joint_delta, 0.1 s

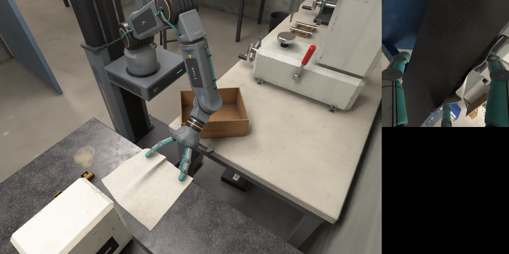R joints 16 52 107 -106 62 138, 514 -339 73, -2 -83 -56, -2 -56 83, 142, tips 0 -82 146, 73 46 145, -71 46 145. Torso joints 496. Camera 866 -655 771, -43 53 -73, 80 60 -3

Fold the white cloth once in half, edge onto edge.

R502500504501495505496t500500500i494489504m501488503
